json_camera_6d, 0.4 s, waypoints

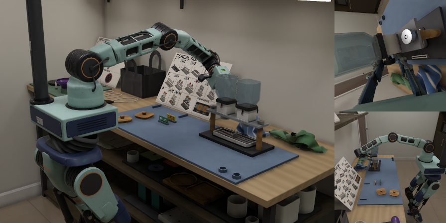R 277 -39 1802, 30 73 -61, -34 68 65, 43. Base. Camera 669, 1 -95 -30
{"arm": {"position": [0.277, -0.039, 1.802], "rotation": [-0.893, -0.010, -0.449, -0.336, 0.679, 0.652], "gripper": 0.043}, "base": [0.000, 0.000, 0.000]}

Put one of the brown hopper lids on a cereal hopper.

{"arm": {"position": [0.274, -0.049, 1.810], "rotation": [-0.896, -0.004, -0.445, -0.330, 0.676, 0.659], "gripper": 0.043}, "base": [0.000, 0.000, 0.000]}
